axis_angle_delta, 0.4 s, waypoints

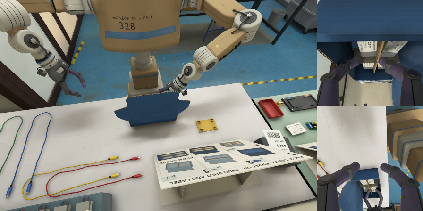R 341 -303 172, 6 29 -95, -98 21 0, 38, tips 0 -28 146, 0 27 147. L 388 37 57, 4 -62 -78, 100 6 0, 35, tips 0 24 146, 0 -27 147. Base. Camera 798 -34 659, -55 10 -83, 16 99 1

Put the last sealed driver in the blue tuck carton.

right position: 0.0 0.0 0.0; gripper: 3.8; index: 0.0 0.0 -0.1
left position: -0.5 0.0 4.7; rotation: -0.41 -0.86 -0.30 0.1; gripper: 3.9; thumb: 0.0 0.2 0.0; index: 0.0 -0.1 0.0
base: 0.0 0.0 0.0
